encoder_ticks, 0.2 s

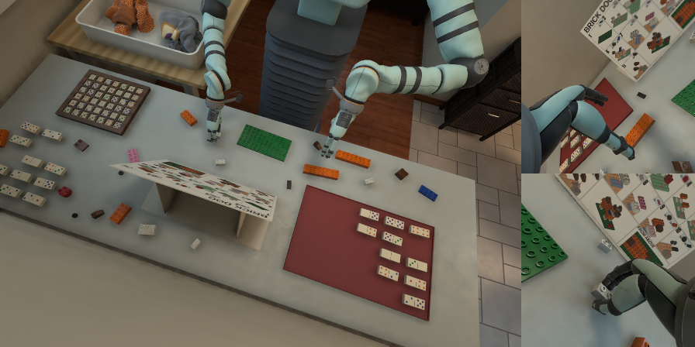R joints 13 24 -28 88 26 -62 47, 462 -205 756, 0 0 -100, 100 8 0, 28, tips 13 19 105, 18 59 105, 4 60 105. L joints 38 53 -55 121 51 -92 98, 435 180 918, 0 0 -100, -100 0 0, 81, tips 13 10 103, 18 -89 104, 3 -90 105. Torso joints 329. Base. Camera 900 81 1597, -38 -8 -92, -35 93 6
2200,2326,1731,3053,2340,1338,2585,28,13,19,105,18,59,105,4,60,105,2480,2650,1425,3421,2631,997,3166,81,13,10,103,18,-89,104,3,-90,105,329,0,0,2048

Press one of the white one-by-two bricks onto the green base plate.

2200,2326,1731,3054,2340,1337,2585,20,13,22,105,18,54,105,4,55,105,2480,2650,1425,3421,2631,997,3165,81,13,10,103,18,-89,104,3,-90,105,329,0,0,2048
